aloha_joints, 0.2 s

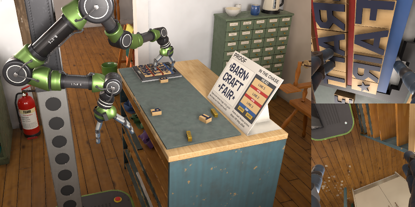R joints 10 -58 142 -1 -107 -3, 108 -225 96, 27 -3 -96, 96 -11 27, 126, tips 0 -75 146, 12 74 147, -12 74 147. L joints 35 30 59 17 -64 143, 568 540 49, -19 0 -98, 98 3 -19, 99, tips 0 60 145, 12 -56 147, -12 -56 146. Torso joints 755. Base. Camera -68 -1429 876, 25 85 -47, 96 -29 -1
[0.604, 0.515, 1.029, 0.294, -1.122, 2.497, 0.78, 0.000, 0.060, 0.145, 0.012, -0.056, 0.147, -0.012, -0.056, 0.146, 0.171, -1.020, 2.470, -0.023, -1.874, -0.056, 1.00, 0.000, -0.075, 0.146, 0.012, 0.074, 0.147, -0.012, 0.074, 0.147, 0.755, 0.000, 0.000, 0.000]

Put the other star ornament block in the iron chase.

[0.602, 0.522, 1.018, 0.293, -1.121, 2.498, 0.75, 0.000, 0.055, 0.146, 0.012, -0.056, 0.147, -0.012, -0.056, 0.146, 0.172, -1.020, 2.470, -0.023, -1.873, -0.057, 1.00, 0.000, -0.075, 0.146, 0.012, 0.074, 0.147, -0.012, 0.074, 0.147, 0.755, 0.000, 0.000, 0.000]
